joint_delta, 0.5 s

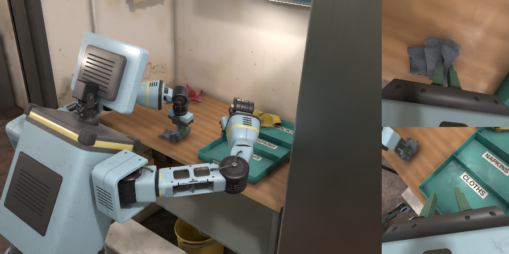R joints 121 50 -72 85 -78 76 -20, 629 -254 138, 32 47 -82, 82 -57 -1, 43. L joints 131 0 -102 53 -86 86 54, 650 29 40, 16 12 -98, 5 -99 -11, 10. Torso joints 367. Base. Camera -620 -1073 969, 68 56 -47, 63 -77 0

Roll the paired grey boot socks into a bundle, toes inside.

L496630569619542425558495 B500500500
